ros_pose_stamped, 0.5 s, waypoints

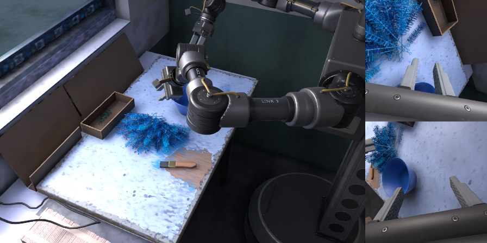R 650 -72 158, 16 62 -76, 60 -68 -43, 85. L 658 217 130, 59 -16 -79, 53 -67 53, 28. Camera 150 1142 955, 30 -67 -68, -91 -41 0
right_pose: {position: {x: 0.6500, y: -0.0720, z: 0.1585}, orientation: {x: -0.898, y: -0.274, z: -0.180, w: 0.292}}
right_gripper: {position: 0.0853}
left_pose: {position: {x: 0.6581, y: 0.2171, z: 0.1295}, orientation: {x: 0.877, y: 0.357, z: 0.257, w: 0.196}}
left_gripper: {position: 0.0282}

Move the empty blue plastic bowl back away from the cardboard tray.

right_pose: {position: {x: 0.6501, y: -0.0721, z: 0.1580}, orientation: {x: -0.899, y: -0.273, z: -0.180, w: 0.292}}
left_pose: {position: {x: 0.5509, y: 0.2029, z: 0.1186}, orientation: {x: 0.952, y: 0.109, z: 0.201, w: 0.201}}
